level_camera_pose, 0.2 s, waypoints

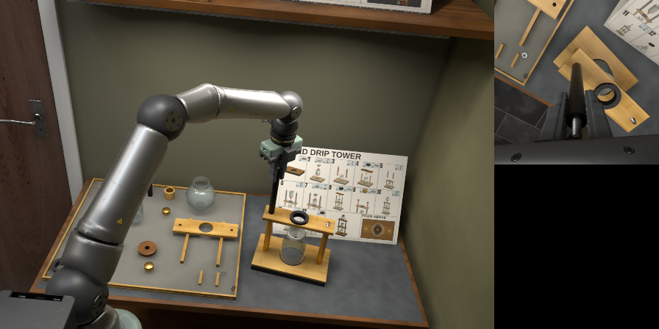R 152 806 1068, 0 100 0, 81 0 58, 17. Base. Camera 1910, 5 59 81, 100 -8 0
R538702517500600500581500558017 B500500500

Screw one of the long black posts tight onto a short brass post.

R538702517500600500596500527000
